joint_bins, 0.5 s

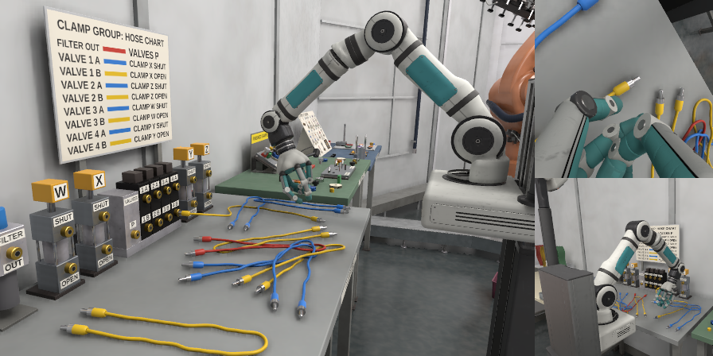R joints 3 37 96 5 76 -94, 507 2 73, -48 11 -87, 6 99 10, 25, tips 0 -16 147, -20 7 93, 12 17 146, -14 19 147, 12 4 124. Torso joints 670. Base. Camera 123 1132 393, 40 -89 -22, -91 -42 1

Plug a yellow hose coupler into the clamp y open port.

130 135 129 131 124 109 39 128 128 128 128 128 128 128 128 128 128 128 128 128 128 128 128 128 128 128
